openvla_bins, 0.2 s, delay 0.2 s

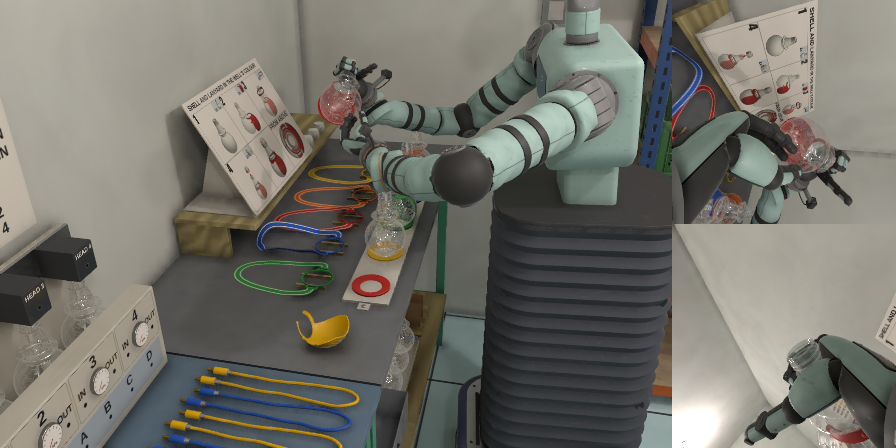R 38 -366 1479, 17 -24 -96, -95 -28 -10, 23, tips 13 -9 104, 15 29 62, 5 25 64. L 46 -231 1424, 11 -86 50, 71 -28 -65, 12, tips 13 -28 104, 21 -52 105, 6 -54 105. Base. Camera 1596, -5 -88 -47

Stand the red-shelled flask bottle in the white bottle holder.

128 128 128 128 128 128 76 128 128 128 128 128 128 128 128 128 128 128 128 128 128 128 34 128 128 128 128 128 128 128 128 128 128 128 128
